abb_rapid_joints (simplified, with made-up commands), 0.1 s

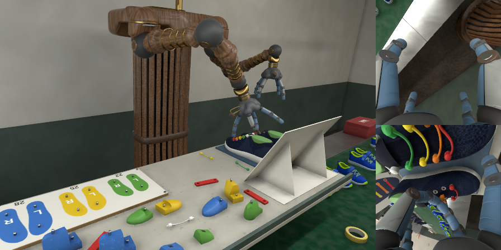R joints 1 101 -120 119 54 -55 10, 497 208 105, 32 30 -90, -57 82 7, 0, tips 0 -8 163, 131 0 168, 0 9 163, -131 0 169. L joints -56 -66 102 135 80 -115 97, 267 605 220, 0 0 -100, 0 -100 0, 195, tips 0 110 179, 110 0 179, 0 -110 179, -110 0 179. Torso joints 492. Base. Camera 1336 -947 557, -74 60 -31, 62 79 4
T_ROB_R: MoveAbsJ [1.1,101.2,-119.8,119.5,53.7,-55.0,10.4], v10, fine, tool0;
T_ROB_R: g_MoveTo 0.0;
T_ROB_R: Set_thumb [0.0,-8.3,163.1];
T_ROB_R: Set_index [131.0,-0.2,168.5];
T_ROB_R: Set_middle [-0.1,8.6,163.0];
T_ROB_R: Set_ring [-131.0,-0.2,169.0];
T_ROB_L: MoveAbsJ [-56.3,-65.9,102.1,135.3,80.4,-115.1,96.8], v10, fine, tool0;
T_ROB_L: g_MoveTo 195.4;
T_ROB_L: Set_thumb [0.0,109.8,178.8];
T_ROB_L: Set_index [109.8,0.0,178.8];
T_ROB_L: Set_middle [0.0,-109.8,178.8];
T_ROB_L: Set_ring [-109.8,0.0,178.8];
Set_torso [492.4];
Set_base [0.0,0.0,0.0];

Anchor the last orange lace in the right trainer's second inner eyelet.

T_ROB_R: MoveAbsJ [1.9,100.7,-120.6,121.6,48.9,-56.6,14.1], v100, fine, tool0;
T_ROB_R: Set_thumb [0.0,-6.1,161.3];
T_ROB_R: Set_index [131.0,-0.2,168.4];
T_ROB_R: Set_middle [0.1,5.6,161.0];
T_ROB_L: MoveAbsJ [-56.2,-65.8,102.0,135.3,80.2,-115.1,96.7], v10, fine, tool0;
Set_torso [493.4];
Set_base [0.2,0.1,0.0];
